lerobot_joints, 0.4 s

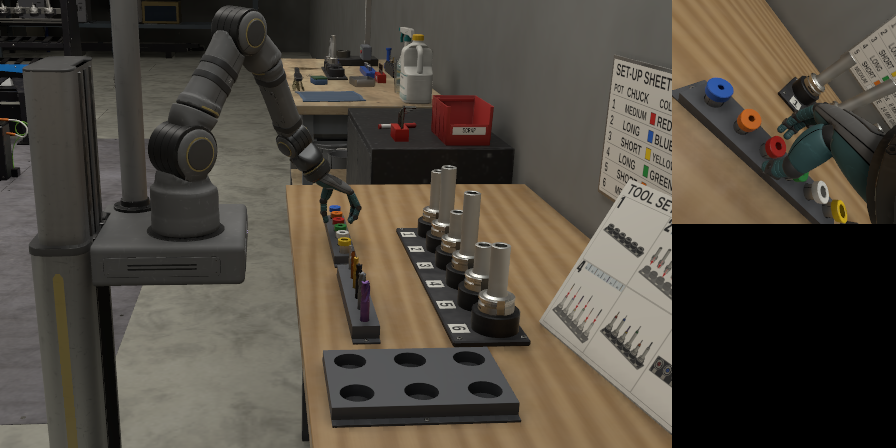R joints -43 27 7 122 -85 29 123, 385 273 53, 0 0 -100, 100 3 0, 44, tips 13 11 105, 20 68 106, 6 67 105. Torso joints 573. Base. Camera 211 -1543 616, 9 95 -30, 100 -9 2
{"j1.pos": -42.9, "j2.pos": 27.5, "j3.pos": 6.8, "j4.pos": 121.9, "j5.pos": -84.5, "j6.pos": 29.0, "j7.pos": 122.7, "grip.pos": 55, "thumb_x.pos": 12.8, "thumb_y.pos": 10.7, "thumb_z.pos": 104.6, "index_x.pos": 20.0, "index_y.pos": 68.0, "index_z.pos": 105.7, "middle_x.pos": 5.5, "middle_y.pos": 67.5, "middle_z.pos": 105.3, "t1.pos": 573.2, "forward.pos": 0.0, "left.pos": 0.0, "turn_left.pos": 0.0}

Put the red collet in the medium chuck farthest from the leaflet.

{"j1.pos": -42.9, "j2.pos": 28.0, "j3.pos": 6.6, "j4.pos": 121.6, "j5.pos": -85.1, "j6.pos": 28.8, "j7.pos": 123.2, "grip.pos": 55, "thumb_x.pos": 12.8, "thumb_y.pos": 11.0, "thumb_z.pos": 103.8, "index_x.pos": 20.0, "index_y.pos": 67.9, "index_z.pos": 105.7, "middle_x.pos": 5.5, "middle_y.pos": 67.5, "middle_z.pos": 105.3, "t1.pos": 573.2, "forward.pos": 0.0, "left.pos": 0.0, "turn_left.pos": 0.0}
